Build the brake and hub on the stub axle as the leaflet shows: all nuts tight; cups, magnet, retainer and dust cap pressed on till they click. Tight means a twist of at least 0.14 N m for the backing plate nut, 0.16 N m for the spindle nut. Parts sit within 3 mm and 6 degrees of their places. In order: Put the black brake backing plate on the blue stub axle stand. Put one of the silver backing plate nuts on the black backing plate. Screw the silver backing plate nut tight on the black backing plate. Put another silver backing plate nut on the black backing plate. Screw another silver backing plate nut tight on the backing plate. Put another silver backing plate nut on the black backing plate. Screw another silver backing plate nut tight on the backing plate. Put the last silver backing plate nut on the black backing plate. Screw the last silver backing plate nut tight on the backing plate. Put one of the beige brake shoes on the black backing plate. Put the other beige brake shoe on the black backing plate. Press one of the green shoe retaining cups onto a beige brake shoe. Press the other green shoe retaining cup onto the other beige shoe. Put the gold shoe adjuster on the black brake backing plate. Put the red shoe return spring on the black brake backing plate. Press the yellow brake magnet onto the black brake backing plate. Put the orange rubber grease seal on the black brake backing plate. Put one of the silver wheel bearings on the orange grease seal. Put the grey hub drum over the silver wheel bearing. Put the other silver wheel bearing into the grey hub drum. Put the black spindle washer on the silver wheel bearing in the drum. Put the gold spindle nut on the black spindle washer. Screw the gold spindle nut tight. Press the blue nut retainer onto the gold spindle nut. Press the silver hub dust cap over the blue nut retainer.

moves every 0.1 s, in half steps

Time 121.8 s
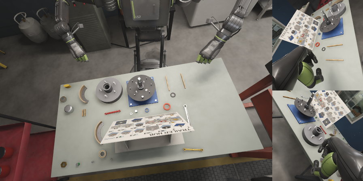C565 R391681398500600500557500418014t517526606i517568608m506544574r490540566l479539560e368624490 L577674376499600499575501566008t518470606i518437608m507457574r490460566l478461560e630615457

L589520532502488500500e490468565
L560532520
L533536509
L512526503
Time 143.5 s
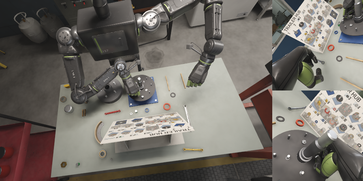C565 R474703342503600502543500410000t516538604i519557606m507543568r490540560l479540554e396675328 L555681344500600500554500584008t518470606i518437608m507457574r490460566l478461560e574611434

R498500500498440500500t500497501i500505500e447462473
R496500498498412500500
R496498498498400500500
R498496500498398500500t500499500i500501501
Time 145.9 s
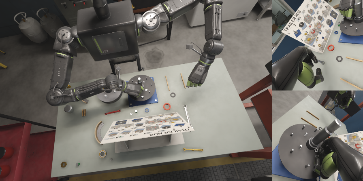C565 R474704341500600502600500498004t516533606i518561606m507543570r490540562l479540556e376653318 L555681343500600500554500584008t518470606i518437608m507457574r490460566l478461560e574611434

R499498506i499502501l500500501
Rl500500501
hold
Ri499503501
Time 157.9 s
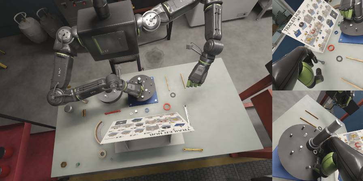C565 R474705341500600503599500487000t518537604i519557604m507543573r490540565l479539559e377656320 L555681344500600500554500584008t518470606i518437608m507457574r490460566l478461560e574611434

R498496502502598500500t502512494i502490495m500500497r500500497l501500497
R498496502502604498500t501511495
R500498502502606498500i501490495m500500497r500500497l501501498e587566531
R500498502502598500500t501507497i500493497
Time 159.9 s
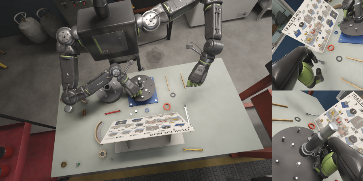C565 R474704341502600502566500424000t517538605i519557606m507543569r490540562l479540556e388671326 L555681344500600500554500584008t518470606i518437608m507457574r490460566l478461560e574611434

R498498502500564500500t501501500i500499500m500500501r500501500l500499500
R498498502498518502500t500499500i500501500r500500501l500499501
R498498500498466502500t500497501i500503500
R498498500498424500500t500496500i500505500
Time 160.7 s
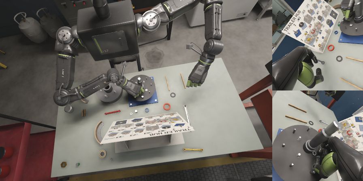C565 R474705342499600502596501471003t518534605i519562607m506543571r490540563l479539557e379660321 L555681344500600500554500584008t518470606i518437608m507457574r490460566l478461560e574611434

R498496500501436496500t500502500i500498500m500500503r500500503
R500496500501476496500t501511495i502491495m500501499r500500499l500501499
R498500504502528500500t500502499i500497499m500501501r499500500l501500500
R498498502502572500500t500505497i500495498m500500498r500500498l501500499
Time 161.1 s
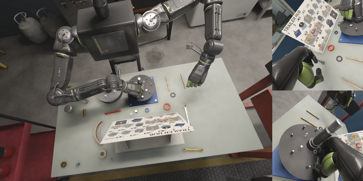C565 R474705341500600503599501490000t518537605i519557605m507544572r490540564l479539558e377656319 L555681344500600500554500584008t518470606i518437608m507457574r490460566l478461560e574611434

R498496502502596498500t500504498m500500497r500500497l501500498
R498496502500604498500e561568526
R498498502500606500500t501502500i501497499m500500497r500500497l501500498
R498498502502604500500t501501500i501498500m500500498l500500498
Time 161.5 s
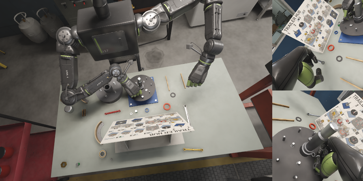C565 R474704341502600502567500426000t517538605i519557606m507544569r490540561l479539556e388670325 L555681344500600500554500584008t518470606i518437608m507457574r490460566l478461560e574611434

R498498502500570500500t500501500i500499500m500500499r500500499l500500499e570536523
R498498502498524500500t500500499i500501500m500500502r500500501l500500501
R498498500498470500500t500497499i499503499m500500502
R498498500498428500500t500496501i499505500
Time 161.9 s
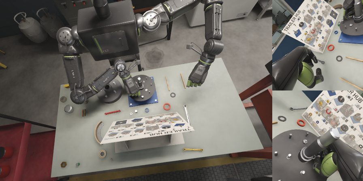C565 R474704342503600501551500414000t517536604i519558606m507544570r490540562l479539556e393673327 L555681344500600500554500584008t518470606i518437608m507457574r490460566l478461560e574611434

R498498500498406500500
R498498500498398500500t500497501m500500501r500500502l500500501
R500498500498398500500t500497501i500502501m500500502l500500502
R496498501498402500500t498495501
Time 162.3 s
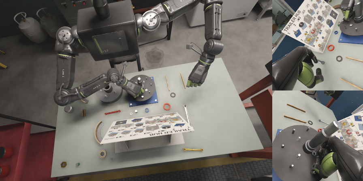C565 R475705342500600502595501469004t518534605i518562607m507544571r490540563l479539557e379660321 L555681344500600500554500584008t518470606i518437608m507457574r490460566l478461560e574611434

R498496502501434496500r500500501e484442480
R498494500501472496500m500500502r500500502l500500501
Rl500500501
R498498502l500500501
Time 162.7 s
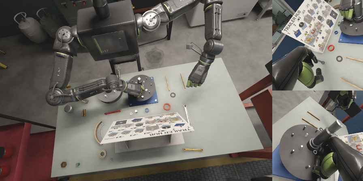C565 R474704341500600502600500499007t517531606i518563607m507544574r490540565l479539559e377652318 L555681344500600500554500584008t518470606i518437608m507457574r490460566l478461560e574611434

Rt500503501i500497501l500500501
Rt500504499i500496499
Rt500501500i500498500
R498500502502530500500t501505497i501494497l501500500e504536513
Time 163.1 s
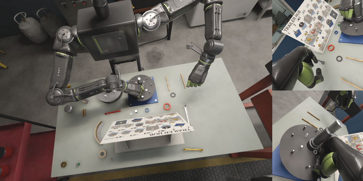C565 R474704341500600503600500496003t517533606i518560607m507544574r490540566l478539559e377653318 L555681344500600500554500584008t518470606i518437608m507457574r490460566l478461560e574611434

R498500502502572500500t500500501i500499501
R498498502500598500500t501504498i501495498r500500499l500500499
R498494502500604500500t501508497i502492497m500500497r500500497l500500497
R498496504502604498500t500499501i499502501m499500501r500500501l500500501
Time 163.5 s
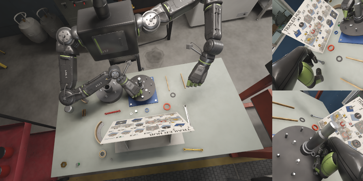C565 R474704341502600503574501433000t518537605i520556606m507544572r491540564l479539558e383668324 L555681344500600500554500584008t518470606i518437608m507457574r490460566l478461560e574611434

R498498504500602498500t500494502i498507502e592558534
R498498504500570500500t500491503i498510502m500500502l500500502
R498496502498524502500t500494501i499506500
R498498500498470502500t500498500i500502500
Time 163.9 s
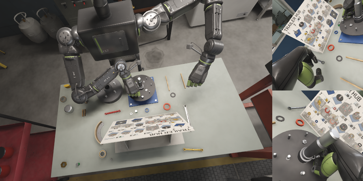C565 R474704342503600501545500411009t517529607i518565608m506544574r491540566l479539560e395676329 L555681344500600500554500584008t518470606i518437608m507457574r490460566l478461560e574611434

R498498500498428500500
R498498500498404500500i500499500e422440466
R498496500498398500500
R498498500498398500500t498500500
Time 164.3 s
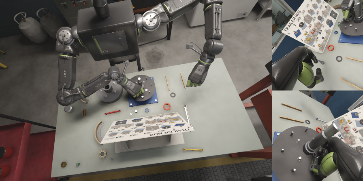C565 R475704342500600502592501460005t523533606i518564608m506544574r491540566l479539560e382665322 L555681344500600500554500584008t518470606i518437608m507457574r490460566l478461560e574611434

R495500495498402498500t494502500i500496500
R493500495501432496500t497501499i501495498m500500499r500500499l500500499
R494496497501472496500t501513494i503487493m500500497r500500497l500500497
R498498504502522498500t500500501i500498500m500500501r499500500l501500500
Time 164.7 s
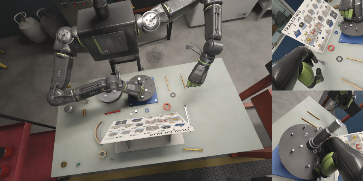C565 R474704341500600503600500496000t518538604i519557605m506544572r491540564l479539558e377654319 L555681343500600500554500584008t518470606i518437608m507457574r490460566l478461560e574611434

R499500504502568500500t500501500i500498500m500500501r499500500
R499498504502592500500t500505498i500494498m500500498r500501498l500500498e535562523
R498496502500602498500t501509495i502491495r500500497l500500497
R498496500500604498500t500506497i501493497m500500497r500500497
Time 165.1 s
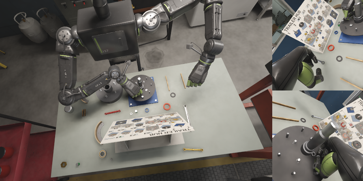C565 R474704341502600502575500434000t517538605i519556606m507544571r490540563l479539557e383666324 L555681344500600500554500584008t518470606i518437608m507457574r490460566l478461560e574611434

R498498502502604500500t501504498i501495498m500500498r500500498l501500498e595560532
R498498502500574500500t501502499i500498499m500500499r500501500l501500500
Rt501500500i500501500m500500501r500500501l500500501
R498498502498476502500t500497501i499503500
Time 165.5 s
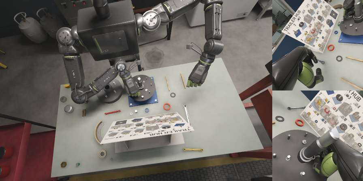C565 R474704342503600501545500410000t518537605i519557606m507544570r490540563l479539556e395675329 L555681344500600500554500584008t518470606i518437608m507457574r490460566l478461560e574611434

R498498500498430502500t500496501i499505500r500500501
R498498500498406500500t500496501
R498498502498398500500t500497500i500504501m500500501r500500501l500500501e424430466
R498498502498398500500t500498500m500500502r500500502l500500502
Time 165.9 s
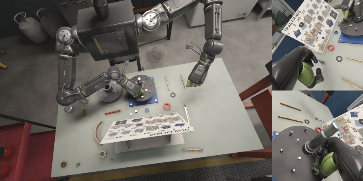C565 R475704342500600502591501459002t519535605i518562607m507544572r490540564l478539557e382664322 L555681344500600500554500584008t518470606i518437608m507457574r490460566l478461560e574611434

R496500499500402500500t498498501i500499501m500500503r500500503l500500503
R496496499501428496500t499501500i500498499r500500502l501500502
R498494498501468496500t500509496i501491496m500500499r500500499l501500499
R498498502502520498500t500500501i500500501m500500499r500500499l501500500e500528512
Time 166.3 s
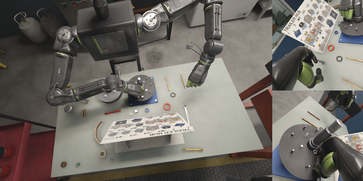C565 R474705341500600503600501496000t518537604i519557605m507543573r490540565l479539559e377653318 L555681344500600500554500584008t518470606i518437608m507457574r490460566l478461560e574611434

R498498504502568500500t500502500i500498500l500500499
R498498504502596500500t501506498i501496498m500500497r500500497l500500498
R500498502500604498500i501494497
R498496500500604498500i501495498m500500497r500500497l501500497e579566530
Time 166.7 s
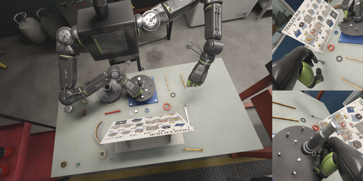C565 R474705342502600503575500434000t518538605i519557606m507544570r490540562l479539557e383668324 L555681344500600500554500584008t518470606i518437608m507457574r490460566l478461560e574611434

R498496500500604500500t500503499i500497499m500500498r500500498
R498498502500574500500t500501499i500499499m500500499r500500499l500500499
Rt500500499i500501500m500500501r500500501l500500501
R498498500498476500500t501497500i500503500
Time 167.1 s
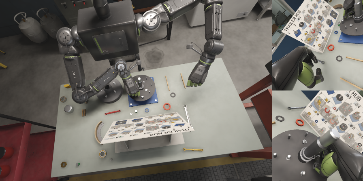C565 R474704342503600501545500411000t517537605i519557606m507543569r490540562l479539556e395677330 L555681344500600500554500584008t518470606i518437608m507457574r490460566l478461560e574611434

R498498498498430502500t501496502i500504500e442456468
R498498498498406502500l500500501
R498496500498398500500t500497500i500502500m500500501r500500501l500500501
R500496502498398498500t499497500i499502501m500500503r500500502l500500502e441426470
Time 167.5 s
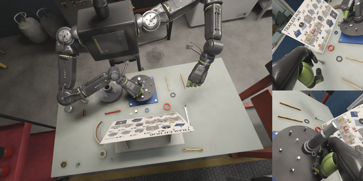C565 R475704341500600502591501459002t519535605i519561606m507543571r490540563l479539557e382666323 L555681344500600500554500584008t518470606i518437608m507457574r490460566l478461560e574611434

R498500502500402498500t498496500
R498496502501432496500t499497501
R498494500501470496500r500500501l500500501
Ri500501500m499500501r500500501
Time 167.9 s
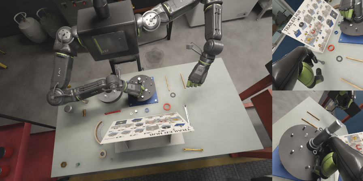C565 R475704341500600503600500499007t518531606i518563607m507543573r490540565l479539559e377654319 L555681344500600500554500584008t518470606i518437608m507457574r490460566l478461560e574611434

Rt500499500
Rr500500501
Rm500500501
hold
R496500501
hold
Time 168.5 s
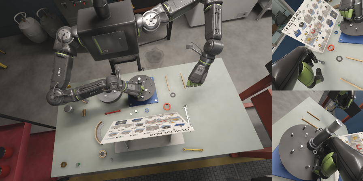C565 R474705341500600503600500498008t518530606i518564607m506543574r490540566l478539559e376654319 L555681344500600500554500584008t518470606i518437608m507457574r490460566l478461560e574611434

R498500504
hold
hold
R498498502500498500500t500503500i500498500
R498498502500504500500t501507498i501494498m500500499r500500499l500500499
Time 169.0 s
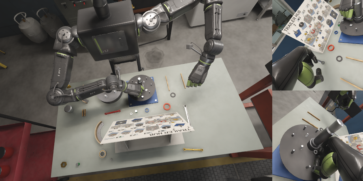C565 R474705342500600503600500499006t518532606i518563607m506543574r490540566l478539559e376654319 L555681344500600500554500584008t518470606i518437608m507457574r490460566l478461560e574611434

R496498501500538502500t500504500i500496500m500501500r499500500l501500500
R496498501502574500500t501507497i501494497m500500499r500500499
R498496502500596498500t500499501i500500501m500500501r500500501l500500501
R500496502500602500500t500503498i501495498m500500499r500501500l500500499e567568527
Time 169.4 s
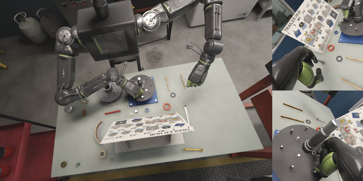C565 R474705341502600503584500446000t518538605i519558606m506543574r490540566l479539559e380664323 L555681344500600500554500584008t518470606i518437608m507457574r490460566l478461560e574611434

R500498502502604500500t501506496i502491496m500500497r500500497l500500497
R498498504500600500500t501507496m500500498r500500498l501500498e592558534
R498498504500564500500t501504499i500495498
R498498504498518500500t501498501i499502500m500500502r500500501l500500502
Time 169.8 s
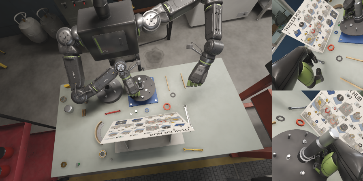C565 R474704342503600502543500410000t517537605i519556606m506543572r490540564l479539557e395676329 L556681344500600500554500584008t518470606i518437608m507457574r490460566l478461560e574611434

R498498502498466500500t500493503i498507502m500500503r500500502
R498498500498426502500t500492503i499508502
R498498500498404502500t500495501l500500501e424438464
R498498502498396500500i500502500r500500501
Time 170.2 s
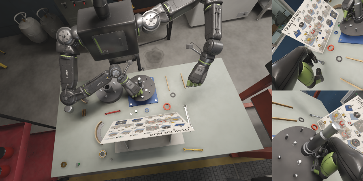C565 R475705342501600502584501445007t522531607i518564608m506543574r490540566l479539559e385668324 L555681344500600500554500584008t518470606i518437608m507457574r490460566l478461560e574611434

R496498499498398500500
R493500493498404498500t494503500i500495500
R491502489501434496500t494502499i500495498m500500499r500500499
R495498495501476494500t500513494i502487493m500500497r500500497l500500498
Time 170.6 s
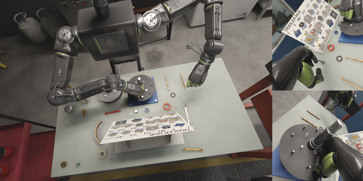C565 R474705341500600503600500498001t518536605i518560606m506543574r490540566l479539559e377655319 L555681343500600500554500584008t518470606i518437608m507457574r490460566l478461560e574611434

R496498501502528498500t502521487i504481487m500500497l501500497
R499498504502572500500t500497502i500501502m500500501r500500501l500500501
R499498504502596500500t501501499i501496499m500501500r500501500l501500500e539564523
R500498502502602498500t502506497i501492497m500500497r500501498l500501498
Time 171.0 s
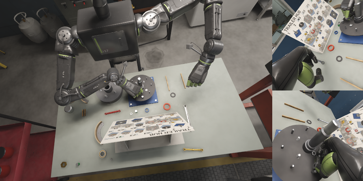C565 R474705341501600503585501448000t518538604i519557606m506544572r490540564l479539558e380663322 L555681344500600500554500584008t518470606i518437608m507457574r490460566l478461560e574611434

R498498502502604498500t501505497i501494497m500500497r500500497l501500497
R496498501500602500500t501505498i501495498m500500498r500500498e595560532
R498498504500568502500t500502499i500498499m500500501r500500501l500500501
R498498502498524502500t500499500i500501500m500500502l500500502
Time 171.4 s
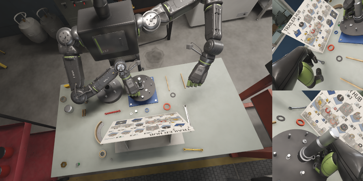C565 R474704342503600502543500410000t517538605i519557606m506544570r491540563l479539557e395675328 L555681344500600500554500584008t518470606i518437608m507457574r490460566l478461560e574611434

R498498502498470500500t500497500i499503500r500500502
R498498500498428500500t501495502i500504500
R498498500498406500500t500496501e422438466
R498498500498398500500t500497501i500503501m500500501r500500501l500500501
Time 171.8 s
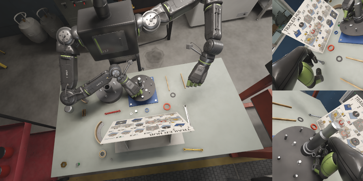C565 R474705342502600502583500444003t520534605i519561606m506544572r491540564l479539558e385668324 L555681344500600500554500584008t518470606i518437608m507457574r490460566l478461560e574611434

R498498500498398500500t499497500i499502501m500500502
R494500497498402500500t496498501i499498501m500500503r499500502l500500502
R494498499501432496500t499501500i500498499m500500501r499500501l500500501
R498496498501472496500t501510496i502491496m500500498r500500498l500500499
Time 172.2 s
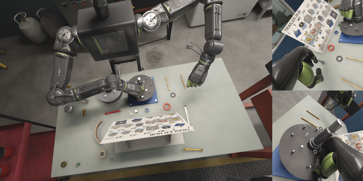C565 R474705341500600503600500498002t518535605i519560607m506543574r490540566l479539559e377654318 L555681343500600500554500584008t518470606i518437608m507457574r490460566l478461560e574611434

R500498502502522498500t500501501i500499501m500500501r500500501l501500500
R499498504502568500500t500503499i500497499m500500499r500500499l500500499
R498498502502594500500t500504498i500496498m500500497r500500497l500500497
R498496500500604498500i501495498r500500497l501500497e559568526
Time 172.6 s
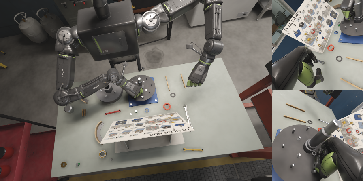C565 R474705341501600503586501450000t518538605i519557606m506543571r490540563l479539557e380663322 L555681344500600500554500584008t518470606i518437608m507457574r490460566l478461560e574611434

R498496500500606500500t500503499i500496499m500500497r500500497
R498498502500604500500t500502500i500498500m500500498r500500498l501500498
R496498501500572500500t500501500i500499500m500500499r500500499l500500499
Rt500500499i500501500m500500501r500500501l499500501
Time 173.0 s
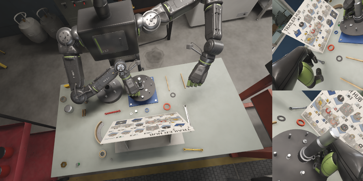C565 R474705342503600501543500410000t517537605i519557607m507543569r490540561l479539555e395675328 L555681344500600500554500584008t518470606i518437608m507457574r490460566l478461560e574611434

R498498502498476500500t500497500i500503499e484480486
R498498500498432500500t500496500i499505499l500500501
R498498500498406502500
R498498500498398500500t500497501i499503501m500500502r500500502l501500501
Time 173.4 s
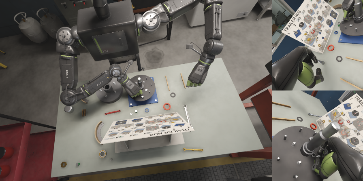C565 R474705342501600502582500442002t519535605i518562606m507543570r490540562l478539556e385668324 L555681344500600500554500584008t518470606i518437608m507457574r490460566l478461560e574611434

R498498500498398500500t500497501l500500502
R496500499498400500500t498495502m500500502r500500502l500500502e461420471
R496498501501430496500t498495501
R498494500501470496500t499498500i500501500m500500502r500500501
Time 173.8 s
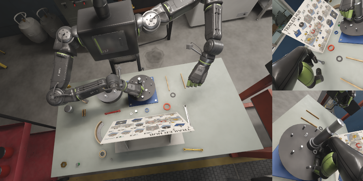C565 R474705341500600502600500497007t517530606i518563607m507543572r490540565l478539558e377653318 L555681343500600500554500584008t518470606i518437608m507457574r490460566l478461560e574611434

Rr500500501l501500501
hold
Ri500500501
hold
Rt500504500i500497500
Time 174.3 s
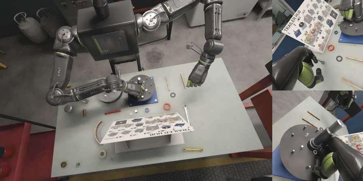C565 R474705342500600502600500498008t517530606i518564608m507543574r490540566l479539559e377653318 L555681344500600500554500584008t518470606i518437608m507457574r490460566l478461560e574611434

R498498502500498500500t501509497i501492496m500500499r500500499l500500499
R498500502500508500500t500504500i500496500m500500501r500500501l500500501
R498500502502548500500t501507497i501492497m500500499r500500499l500500499e506548517
R496498501502584500500t502514493i503487493m500500497r500500497l500500497
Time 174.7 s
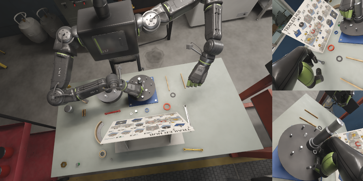C565 R474705341500600503599501484000t518537605i519557606m507543574r490540566l479539559e377657320 L555681344500600500554500584008t518470606i518437608m507457574r490460566l478461560e574611434

R498496502500602498500t502517490i503484490l501500497
R498496502500604498500t502512493i503487492m500500497r500500497l501501497
R498496502502604500500t502508495i502491495m500500497r500500497l501501498e589562532
R498498502502592500500t502504497i501495497m500500498r500500499l500500499
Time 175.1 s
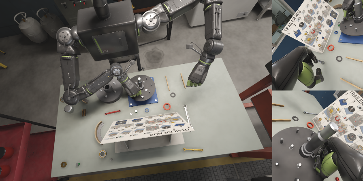C565 R474705341503600503561500421000t516538605i519556607m507543569r490540561l479540555e389672327 L555681344500600500554500584008t518470606i518437608m507457574r490460566l478461560e574611434

R498498504500552500500t500501500i500499500m500500501r500500501l500499501
R498498504498502502500t500499500i499502500m500500502r500500502
R498498500498452502500t500497501i499504500
R498498500498416500500t500496500i499505500e428446466
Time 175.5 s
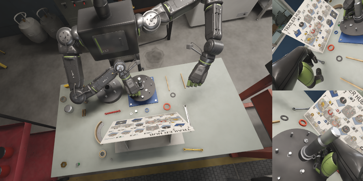C565 R474705342502600502555500417000t516537605i518558607m507543570r491540563l479539556e392674328 L555681344500600500554500584008t518470606i518437608m507457574r490460566l478461560e574611434

R498498500498400500500i500503500
R498498500498396500500t500498500i500502500m500500501r500500501l500500501
R496500499498398500500t499496501i500501500m500500502
R496498501501412496500t499497502m499500504r499500503l500500503
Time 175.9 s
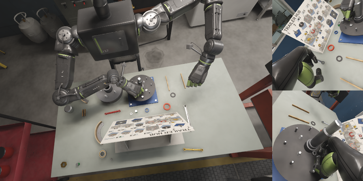C565 R474705342499600502597502476003t517534605i518562607m507543571r491540563l479539557e378659320 L555681344500600500554500584008t518470606i518437608m507457574r490460566l478461560e574611434

R498496500501448496500t501505499i501495499m500500502r499501501l500500501
R500496500500492498500t501500501i500500501r500501502l500500501
R498498504502542500500t500504499i500497499
R498498504502580498500t500498501i500500501m500500501r500500501l500500501
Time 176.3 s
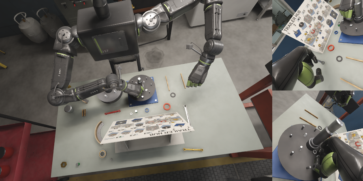C565 R474705342499600503599501485001t518535606i518560607m507543573r490541566l479539559e377657320 L555681344500600500554500584008t518470606i518437608m507457574r490460566l478461560e574611434

R498498502500598498500t500506497i501493497m500500499r500500499l500500499e543568524
R498496500500604498500t501511494i502489494m500500497r500500497l501500497
R499498504502606500500i502489494l501501497
R499498504500596500500t501491502i498508502m499500502r500500502l500500502e592556534
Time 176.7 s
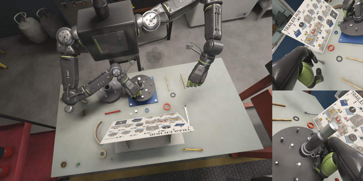C565 R474705341502600503563501422000t516538605i519556606m507543571r490540563l479539557e389672326 L555681344500600500554500584008t518470606i518437608m507457574r490460566l478461560e574611434

R498498504500556500500t502490502i498510502m499500502r500500502l500500502
R498498504498508500500t502489503i498511503m500500502r500500502
R498498500498456502500t500497501i499503501m500500501l500500501
R498498500498418502500i500499500e432448467
